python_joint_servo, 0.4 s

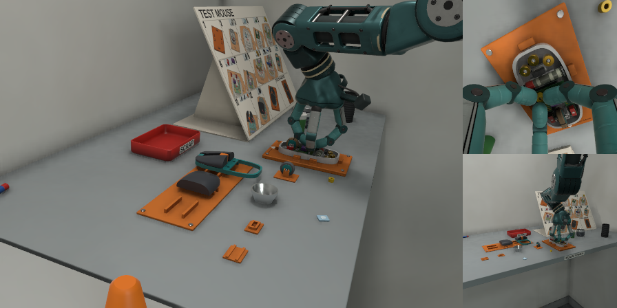R joints 60 24 61 -33 -108 -58, 220 -364 19, 0 0 -100, 99 -10 0, 9, tips 0 -13 136, 11 7 137, -11 6 137. Torso joints 813. Base. Camera 633 317 307, -31 -87 -38, -95 30 8
arm.servo_j([1.054, 0.416, 1.061, -0.582, -1.877, -1.017])
arm.gripper.move(0.009)
arm.move_thumb(0.000, -0.013, 0.136)
arm.move_index(0.011, 0.007, 0.137)
arm.move_middle(-0.011, 0.006, 0.137)
torso.move(0.813)
base.move(0.000, 0.000, 0.000)

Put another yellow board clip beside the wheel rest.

arm.servo_j([1.053, 0.415, 1.061, -0.581, -1.878, -1.016])
arm.gripper.move(0.000)
arm.move_thumb(0.000, -0.008, 0.136)
arm.move_index(0.007, 0.003, 0.137)
arm.move_middle(-0.007, 0.004, 0.136)
